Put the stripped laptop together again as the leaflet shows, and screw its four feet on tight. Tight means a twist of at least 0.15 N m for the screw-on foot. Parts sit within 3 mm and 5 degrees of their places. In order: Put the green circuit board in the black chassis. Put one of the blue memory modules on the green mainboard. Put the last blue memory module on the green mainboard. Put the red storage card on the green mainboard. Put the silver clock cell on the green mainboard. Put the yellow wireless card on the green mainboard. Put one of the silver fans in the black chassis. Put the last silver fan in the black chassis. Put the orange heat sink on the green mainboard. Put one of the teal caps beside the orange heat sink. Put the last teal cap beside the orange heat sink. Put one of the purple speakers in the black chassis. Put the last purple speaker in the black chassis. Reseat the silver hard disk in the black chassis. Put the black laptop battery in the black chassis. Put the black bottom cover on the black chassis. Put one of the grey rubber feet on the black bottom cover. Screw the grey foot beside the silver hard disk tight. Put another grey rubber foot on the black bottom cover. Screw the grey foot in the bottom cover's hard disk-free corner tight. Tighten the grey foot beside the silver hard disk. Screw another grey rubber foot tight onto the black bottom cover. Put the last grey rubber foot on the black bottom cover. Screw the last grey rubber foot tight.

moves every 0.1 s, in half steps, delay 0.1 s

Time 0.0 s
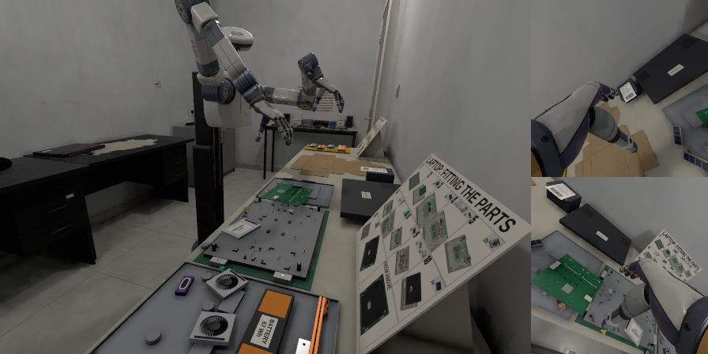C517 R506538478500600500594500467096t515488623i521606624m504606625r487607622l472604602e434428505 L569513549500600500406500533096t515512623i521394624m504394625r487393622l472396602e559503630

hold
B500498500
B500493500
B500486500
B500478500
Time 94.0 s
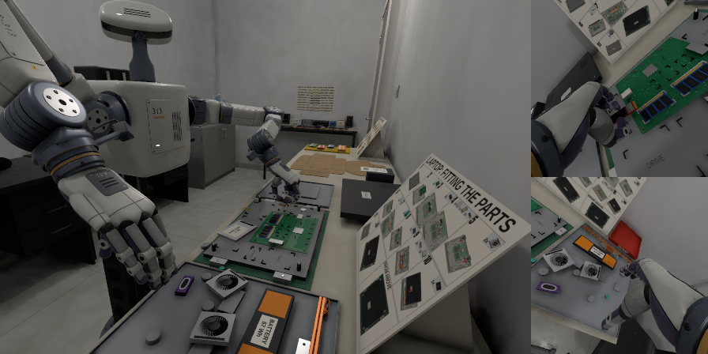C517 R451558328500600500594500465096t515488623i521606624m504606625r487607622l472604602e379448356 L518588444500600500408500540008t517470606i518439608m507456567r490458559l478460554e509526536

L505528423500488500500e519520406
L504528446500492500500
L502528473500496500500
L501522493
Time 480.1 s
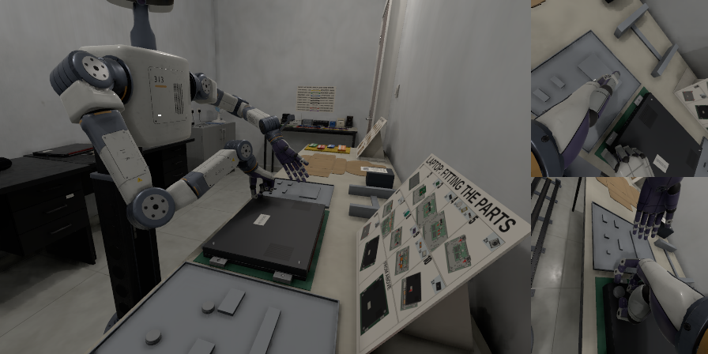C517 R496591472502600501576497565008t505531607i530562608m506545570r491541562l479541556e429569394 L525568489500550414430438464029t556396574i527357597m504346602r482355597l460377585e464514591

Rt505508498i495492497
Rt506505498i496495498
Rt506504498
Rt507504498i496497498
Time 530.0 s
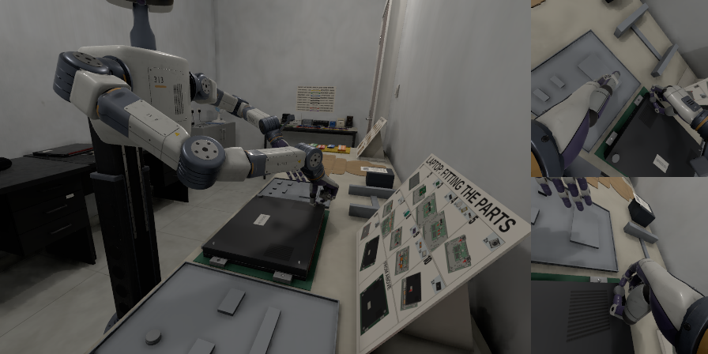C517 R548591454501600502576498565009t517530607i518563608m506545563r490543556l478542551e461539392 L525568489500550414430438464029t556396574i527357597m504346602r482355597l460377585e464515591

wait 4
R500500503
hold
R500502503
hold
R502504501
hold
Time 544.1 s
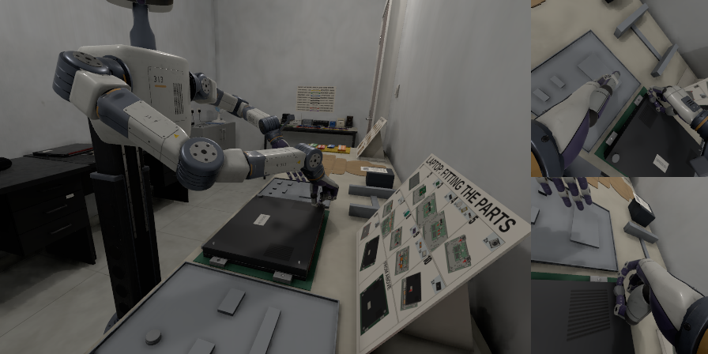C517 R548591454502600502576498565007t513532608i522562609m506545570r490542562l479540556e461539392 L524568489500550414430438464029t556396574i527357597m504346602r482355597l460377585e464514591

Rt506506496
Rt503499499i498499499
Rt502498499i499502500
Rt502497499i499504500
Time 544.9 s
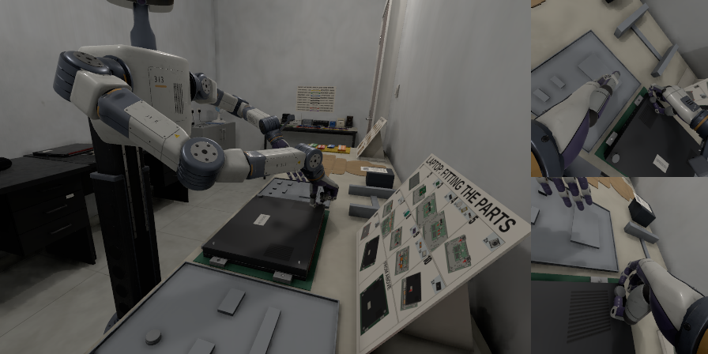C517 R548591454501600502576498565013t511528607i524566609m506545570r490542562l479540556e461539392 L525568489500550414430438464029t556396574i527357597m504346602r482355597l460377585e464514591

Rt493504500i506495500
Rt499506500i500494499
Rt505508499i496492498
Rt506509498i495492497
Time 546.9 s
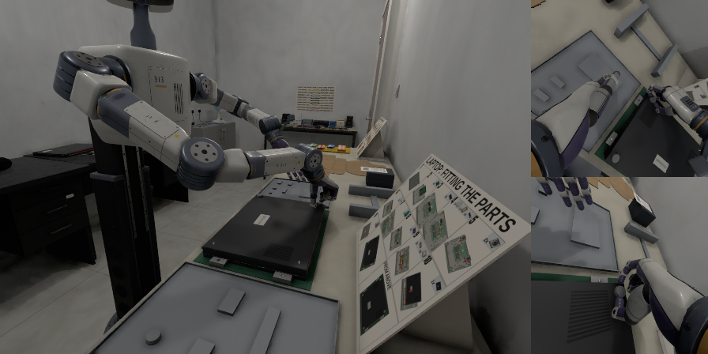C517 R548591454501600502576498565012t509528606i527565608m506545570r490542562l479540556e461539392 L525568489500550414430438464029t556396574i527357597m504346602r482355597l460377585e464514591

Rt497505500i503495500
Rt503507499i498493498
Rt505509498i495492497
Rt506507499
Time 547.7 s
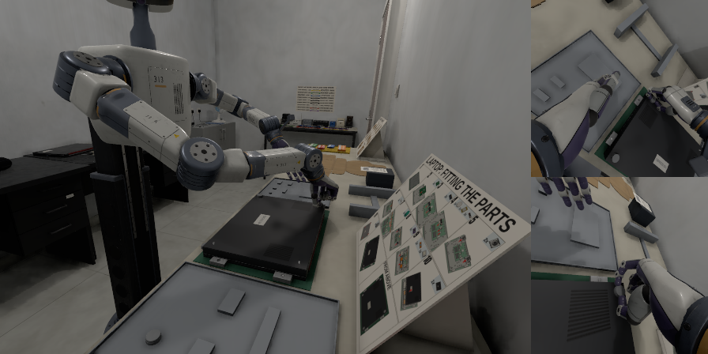C517 R548591454502600502576498565005t508533608i526560609m506545570r490542562l479540556e461539392 L524568489500550414430438464029t556396574i527357597m504346602r482355597l460377585e464514591

Rt508505497i494495497
Rt508505496
Rt507505496i496493496
Rt506506496
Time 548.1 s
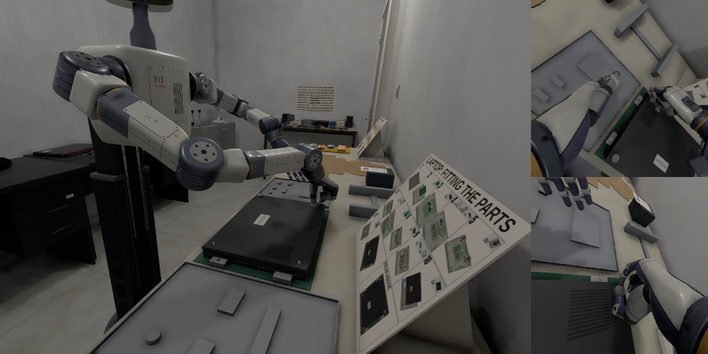C517 R548591454502600502576498565008t515531608i520563609m506545570r490542562l479540556e461539392 L524568489500550414430438464029t556396574i527357597m504346602r482355597l460377585e464514591

Rt502499499i498500499
Rt501498499i499503499
Rt501497499i500504499
Rt498498499i503503500
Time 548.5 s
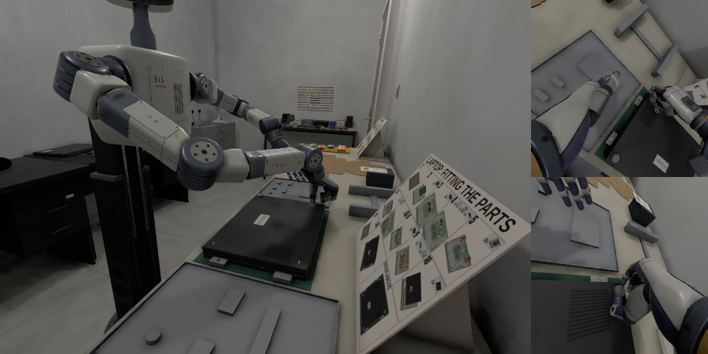C517 R548591454501600502576498565012t517528607i517566608m506545570r490542562l479540556e461539392 L525568489500550414430438464029t556396574i527357597m504346602r482355597l460377585e464515591

Rt493499500i507500500
Rt489502500i511497500
Rt489503500i510495500
Rt494504500i505495500
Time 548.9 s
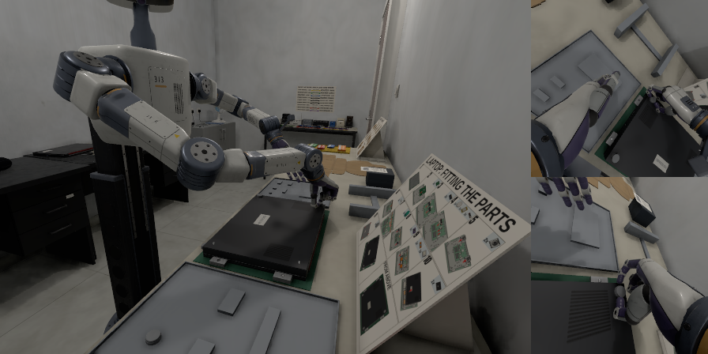C517 R548591454501600502576498565011t507529606i529564608m506545570r490542562l479540556e461539392 L525568489500550414430438464029t556396574i527357597m504346602r482355597l460377585e464514591

Rt500506499i499494499
Rt505509499i496492498
Rt506509498i495492497
Rt506506499i496495498
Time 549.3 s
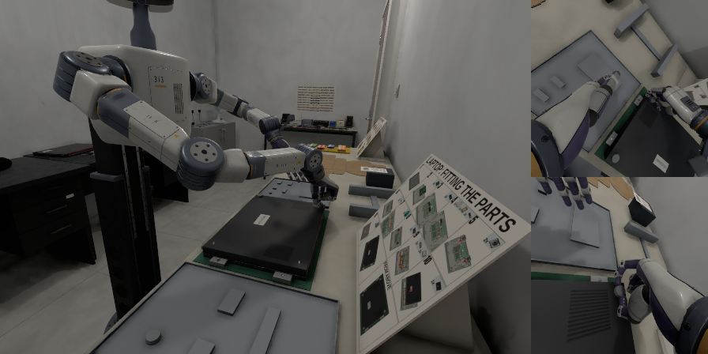C517 R548591454502600502576498565003t506533607i528558608m506545570r490542562l479540556e461539392 L525568489500550414430438464029t556396574i527357597m504346602r482355597l460377585e464514591

Rt506505498
Rt507505497i496496497
Rt507505497i495496497
Rt508505497
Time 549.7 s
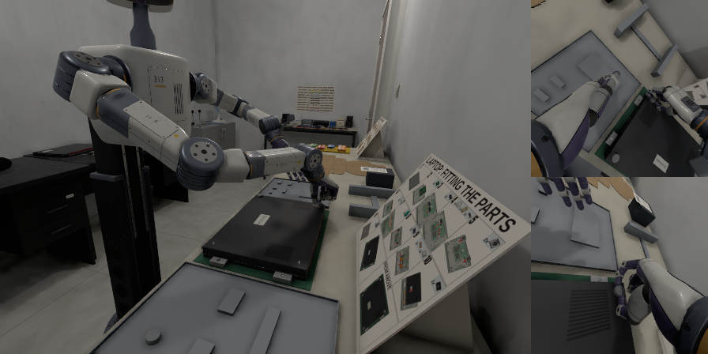C517 R547591454502600502576498565005t509533608i526561609m506545570r490542562l479540556e461539392 L524568489500550414430438464029t556396574i527357597m504346602r482355597l460377585e464514591

Rt508505497i495495497
Rt508505496i496494496
Ri496493496
Rt505506497i498493497
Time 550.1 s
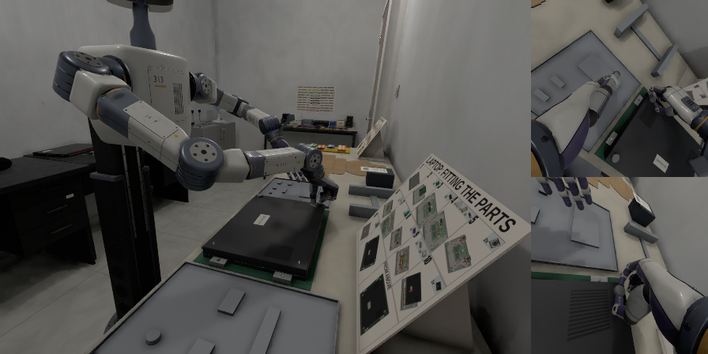C517 R548591454502600502576498565008t516531607i519563609m506545570r490542562l479540556e461539392 L524568489500550414430438464029t556396574i527357597m504346602r482355597l460377585e464514591

Rt502498499i499501499
Rt501497499i500504499
Rt499497499i501504500
Rt495499500i505502501
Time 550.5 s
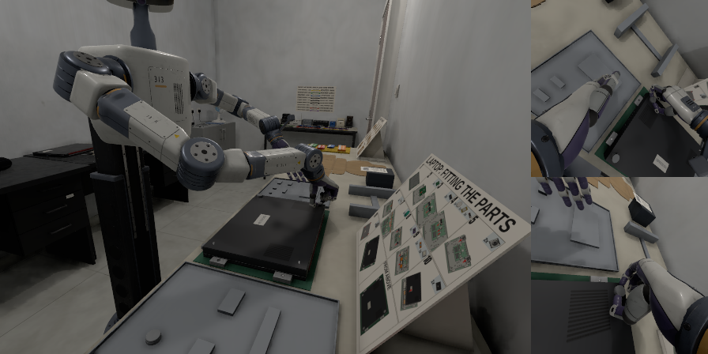C517 R548591454501600502576498565013t517528606i518566608m506545570r490542562l479540556e461539392 L525568489500550414430438464029t556396574i527357597m504346602r482355597l460377585e464515591

Rt490501500i509498500
Rt488503500i511496500
Rt492504500i507495500
Rt498505499i502494499
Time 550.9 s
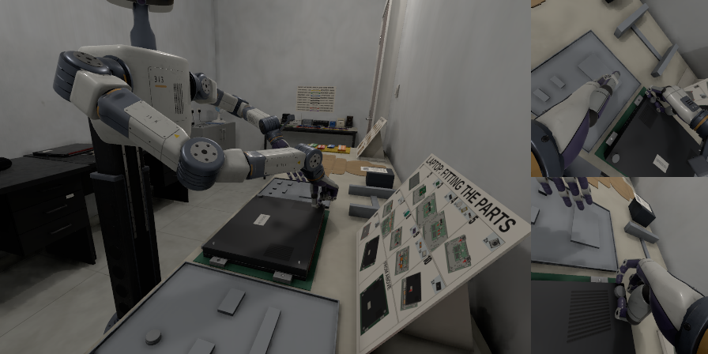C517 R548591454501600502576498565009t505530607i530563609m506545570r490542562l479540556e461539392 L525568489500550414430438464029t556396574i527357597m504346602r482355597l460377585e464514591

Rt504507499i497492498
Rt506509498i495492497
Rt506506499
Ri496496498
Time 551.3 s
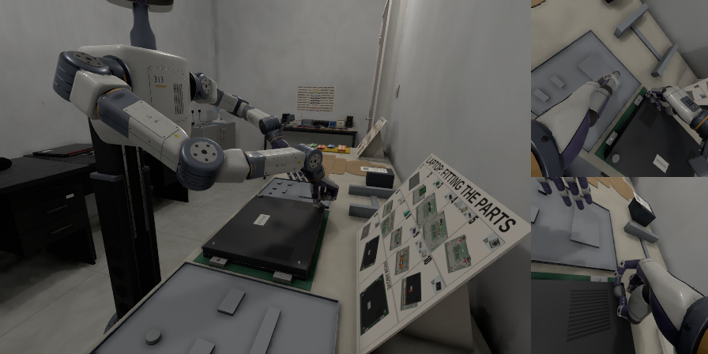C517 R548591454502600502576498565003t506533607i528558608m506545570r490542562l479540556e461539392 L525568489500550414430438464029t556396574i527357597m504346602r482355597l460377585e464514591

Rt507505498
Rt507505497i495496497
Rt508505497i495496497
Rt508505497i494495497
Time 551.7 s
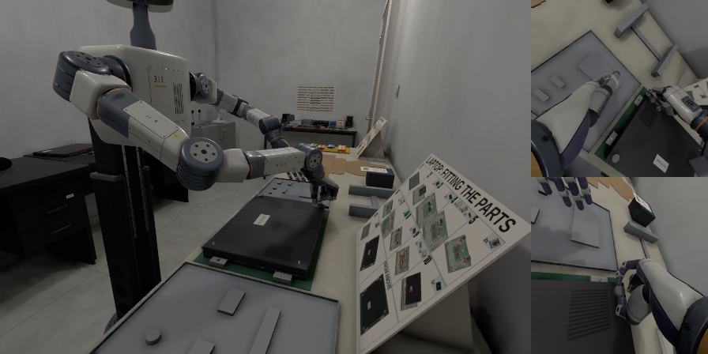C517 R547591454502600502576498565006t510532608i525561609m506545570r490542562l479540556e461539392 L524568489500550414430438464029t556396574i527357597m504346602r482355597l460377585e464514591

Rt508505496
Rt507505496i496493496
hold
Rt502499499i498500499
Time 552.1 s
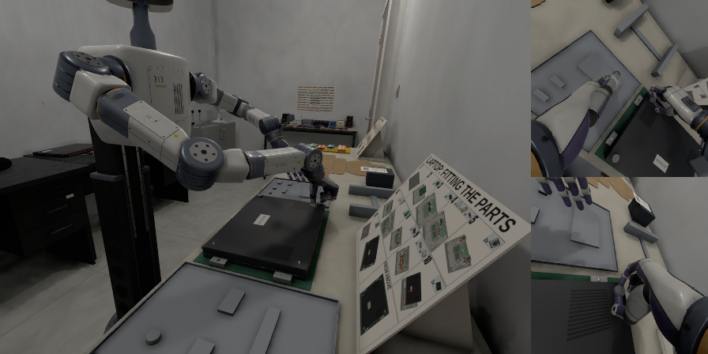C517 R548591454502600502576498565009t516530608i518563609m506545570r490542562l479540556e461539392 L525568489500550414430438464029t556396574i527357597m504346602r482355597l460377585e464514591

Rt501497499i500503499
Rt501497499i501504500
Rt498498499i504503500
Rt492500500i508500500
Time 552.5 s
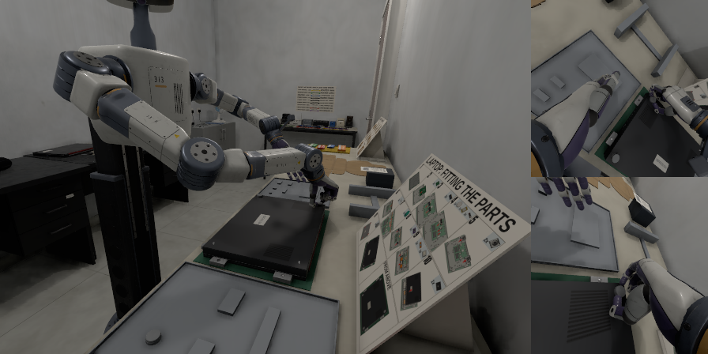C517 R548591454501600502576498565014t517527606i519567608m506545570r490542562l479540556e461539392 L525568489500550414430438464029t556396574i527357597m504346602r482355597l460377585e464515591

Rt488502500i510497500
Rt489503500i509496500
Rt495505500i504495500
Rt502507499i499493498
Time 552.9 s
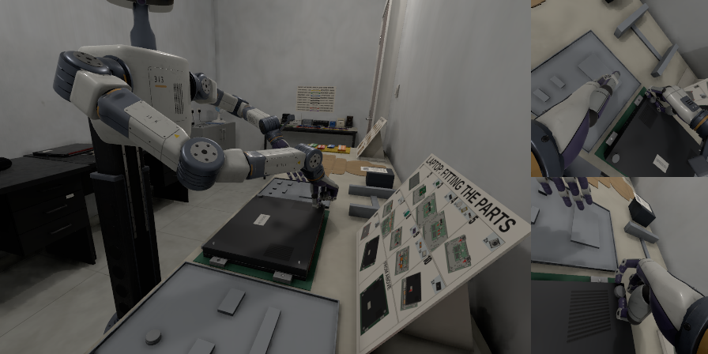C517 R548591454501600502576498565009t504530606i530563608m506545570r490542562l479540556e461539392 L525568489500550414430438464029t556396574i527357597m504346602r482355597l460377585e464514591

Rt505509498i495491497
Rt507507499
hold
Rt507505498i496495498
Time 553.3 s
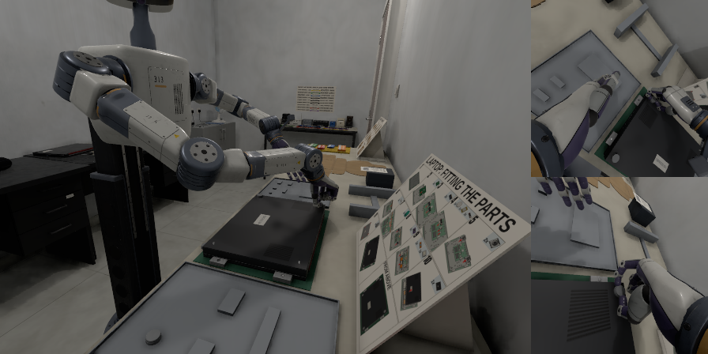C517 R548591454502600502576498565004t507533607i528559608m506545570r490542562l479540556e461539392 L525568489500550414430438464029t556396574i527357597m504346602r482355597l460377585e464514591

Rt507505497i495496497
Rt508505497i495496497
Rt508505497i495495497
Rt508505496i495494496
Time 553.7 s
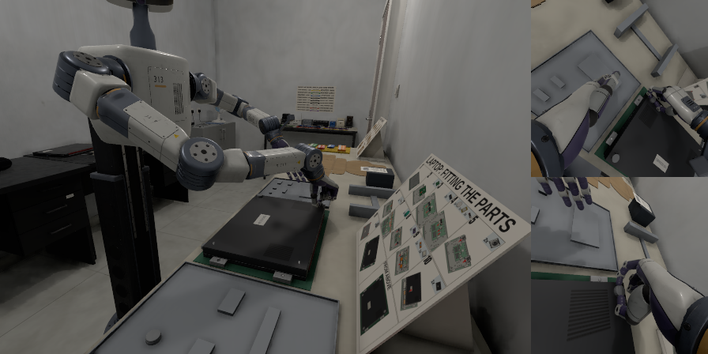C517 R547591454502600502576498565006t512532608i524562609m506545570r490542562l479540556e461539392 L524568489500550414430438464029t556396574i527357597m504346602r482355597l460377585e464514591

Rt507505496i495494496
Rt506506496
Rt502499499i498499499
Rt501498499i499502500
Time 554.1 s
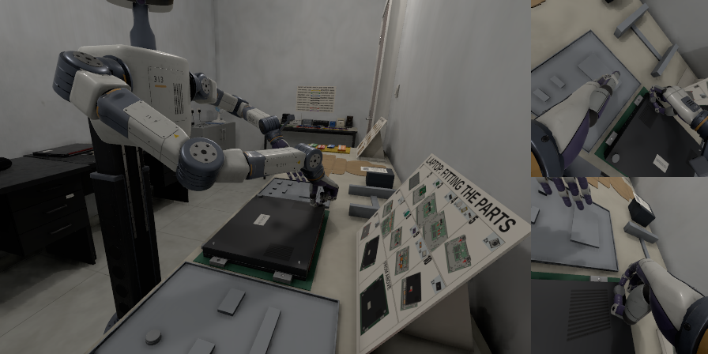C517 R548591454502600502576498565009t517530607i518563608m506545570r490542562l479540556e461539392 L525568489500550414430438464029t556396574i527357597m504346602r482355597l460377585e464514591

Rt501497499i500504500
Rt499498499i502503500
Rt494499500i506501500
Rt490501500i510498500
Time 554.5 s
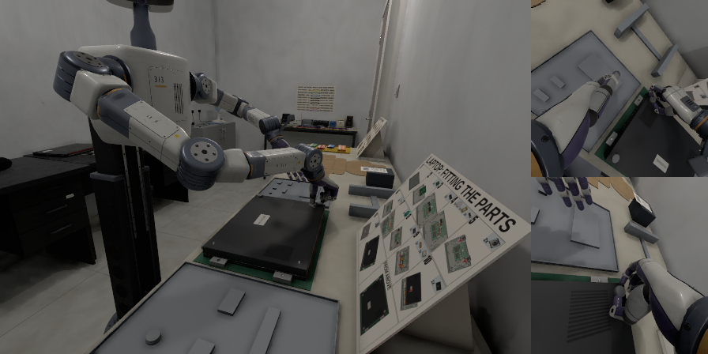C517 R548591454501600502576498565013t515527606i520567609m506545570r490542562l479540556e461539392 L525568489500550414430438464029t556396574i527357597m504346602r482355597l460377585e464515591

Rt489503500i511496500
Rt493504500i507495500
Rt499506500i501494499
Rt504508499i496492498
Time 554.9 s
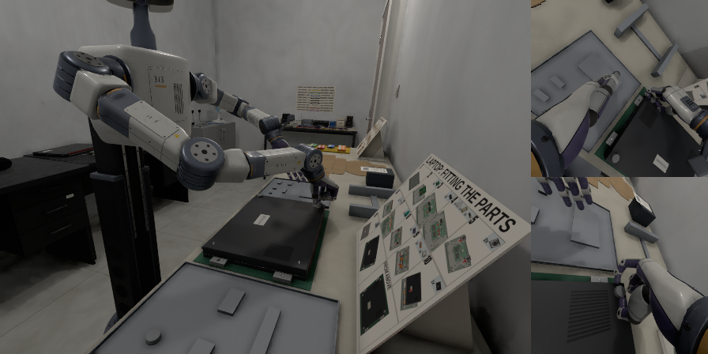C517 R548591454501600502576498565007t505531607i530561608m506545570r490542562l479540556e461539392 L525568489500550414430438464029t556396574i527357597m504346602r482355597l460377585e464514591

Rt506509498i495491497
Rt506506498i496495498
Rt506505498i496496498
Rt507505497i495496497
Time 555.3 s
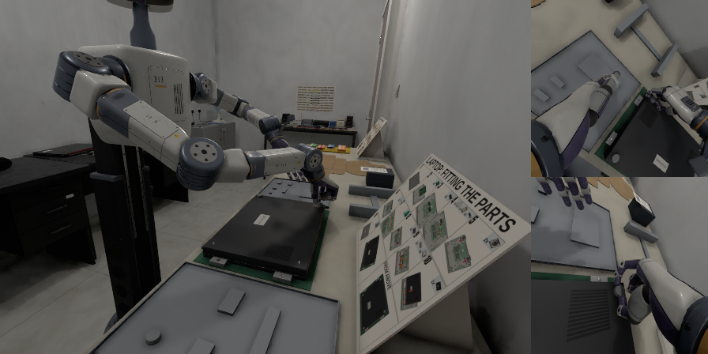C517 R548591454502600502576498565004t507533607i528559608m506545570r490542562l479540556e461539392 L525568489500550414430438464029t556396574i527357597m504346602r482355597l460377585e464514591

Rt507505497i495496497
Rt508505497i495495497
Rt508505496i495495496
Rt508505496i496494496
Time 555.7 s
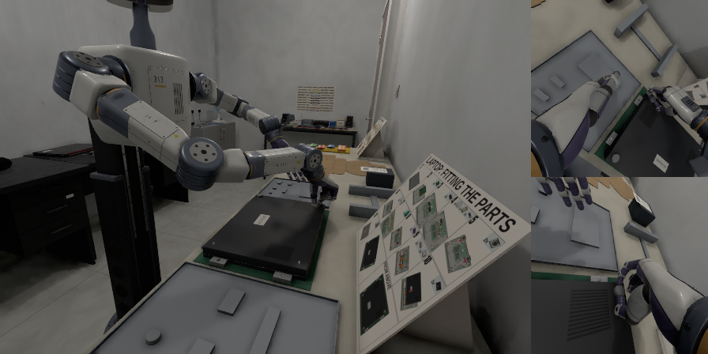C517 R547591454502600502576498565007t513532608i523563609m506545570r490542562l479540556e461539392 L524568489500550414430438464029t556396574i527357597m504346602r482355597l460377585e464514591

Ri496493496
Rt505506497
Rt502498499i498500499
Rt502497499i500504500
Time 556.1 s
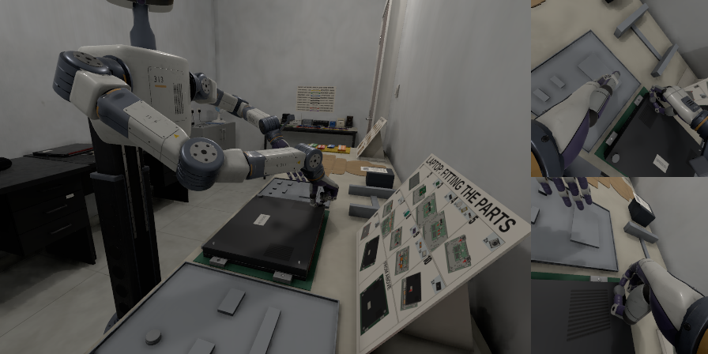C517 R548591454502600502576498565009t517530607i518563609m506545570r490542562l479540556e461539392 L525568489500550414430438464029t556396574i527357597m504346602r482355597l460377585e464514591

Rt501497499i501504500
Rt496499500i504503500
Rt491501500i509499500
Rt488502500i511496500
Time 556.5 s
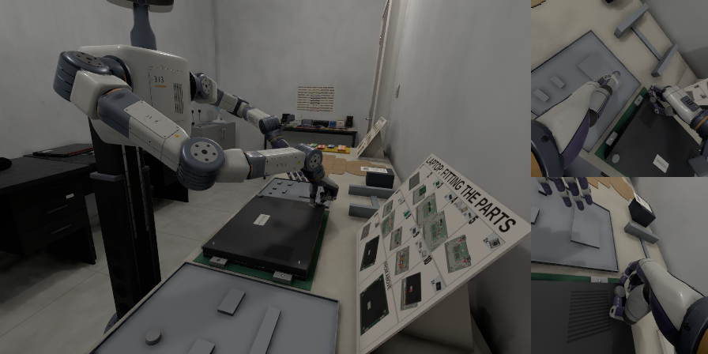C517 R548591454501600502576498565013t513528607i522567609m506545570r490542562l479540556e461539392 L525568489500550414430438464029t556396574i527357597m504346602r482355597l460377585e464514591

Rt490503500i508495500
Rt496505500i503494499
Rt503507499i498493498
Rt506509498i495492497
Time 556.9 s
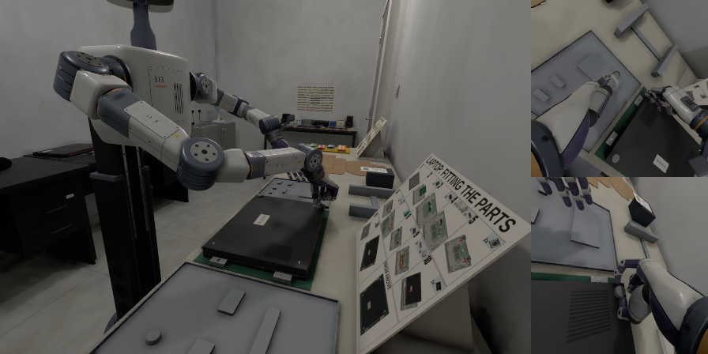C517 R548591454501600502576498565005t505532607i529559608m506545570r490542562l479540556e461539392 L525568489500550414430438464029t556396574i527357597m504346602r482355597l460377585e464514591

Rt507507498
Ri496495498
Rt507505498i496495498
Rt507505497i496496497
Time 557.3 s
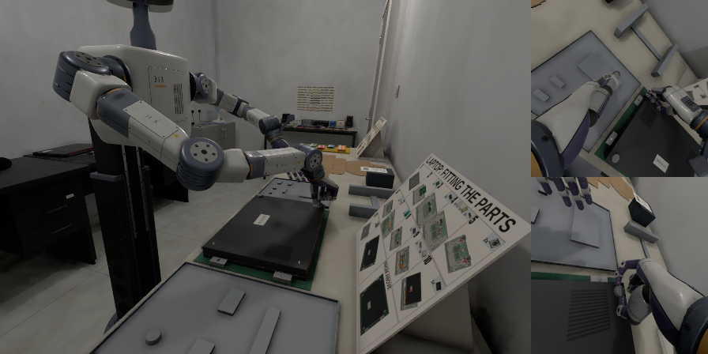C517 R548591454502600502576498565004t508533608i527559608m506545570r490542562l479540556e461539392 L525568489500550414430438464029t556396574i527357597m504346602r482355597l460377585e464514591

Rt508505497i495496497
Rt508505497i495495497
Rt508505496i495494496
Rt507505496i496493496
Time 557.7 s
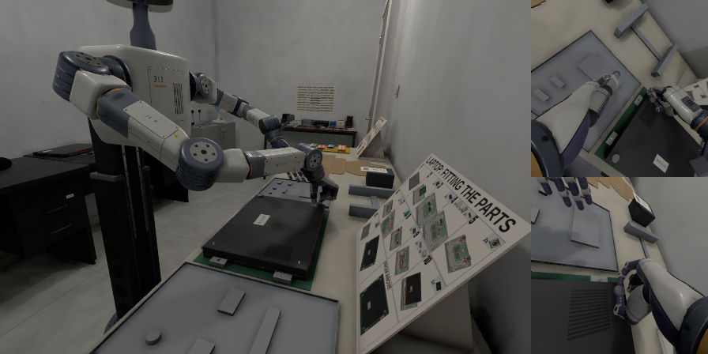C517 R547591454502600502576498565007t514532608i522563609m506545570r490542562l479540556e461539392 L524568489500550414430438464029t556396574i527357597m504346602r482355597l460377585e464514591

hold
Rt502499499i498500499
Rt501498499i499503499
Rt501497499i500504500
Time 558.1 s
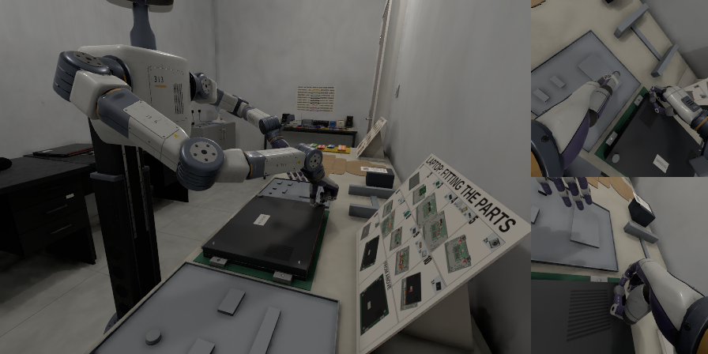C517 R548591454502600502576498565010t517529607i518564608m506545570r490542562l479540556e461539392 L525568489500550414430438464029t556396574i527357597m504346602r482355597l460377585e464515591

Rt498498499i502503500
Rt493499500i507500500
Rt489502500i511497500
Rt489503500i510496500
